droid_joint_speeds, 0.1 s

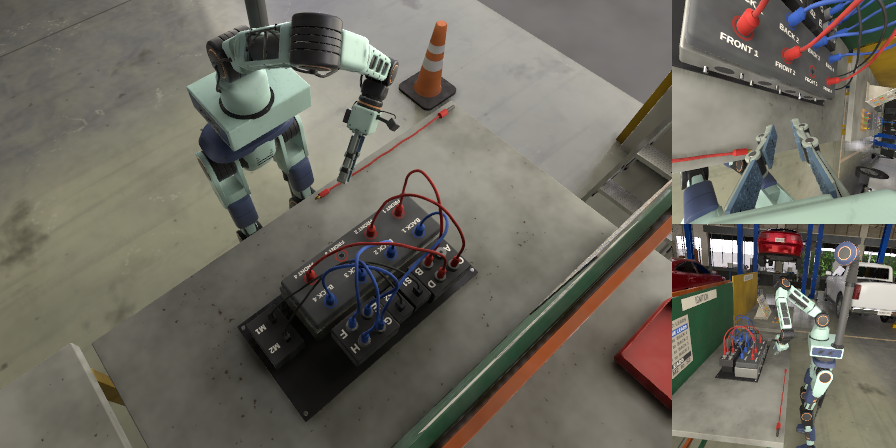R joints 1 53 58 131 104 -89 -95, 339 92 186, 28 -64 -72, 36 -63 69, 28. Torso joints 454. Base. Camera 881 -370 1161, -39 31 -87, 63 78 -1

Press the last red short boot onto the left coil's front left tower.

[0.01, 0.19, 0.12, -0.08, 0.14, -0.22, -0.58, 0.80, -0.016, 0.000, 0.000, 0.00]
